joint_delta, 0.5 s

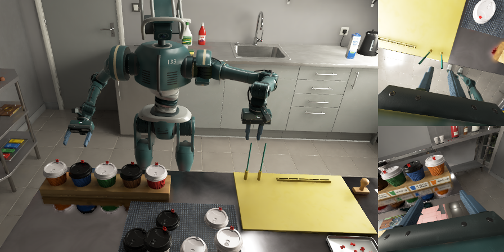R joints -49 35 20 132 10 -20 29, 362 -371 84, 93 0 -37, 0 -100 0, 89. L joints 83 72 -69 92 -92 105 23, 444 438 237, 0 0 -100, 6 -100 0, 35. Torso joints 503. Base. Camera 1478 241 898, -85 -6 -52, -8 100 3

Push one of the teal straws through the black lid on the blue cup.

L467503489504490459500500 B500500500
